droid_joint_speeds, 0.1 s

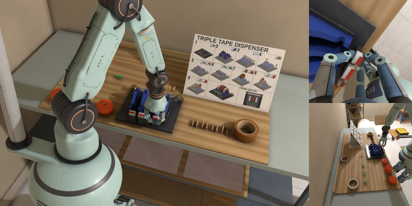R joints 35 21 137 14 17 130, 252 -194 69, 0 0 -100, -100 -4 0, 8, tips 0 -23 146, 6 4 146, -6 4 146. Torso joints 280. Base. Camera -612 -445 1035, 69 21 -69, 32 -95 3

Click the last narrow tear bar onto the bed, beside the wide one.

[-0.01, 0.00, 0.00, -0.01, 0.01, 0.03, 1.00, 0.000, 0.000, 0.000, 0.000, 0.000, 0.000, 0.000, 0.000, 0.000, 0.000, 0.000, 0.000, 0.00]
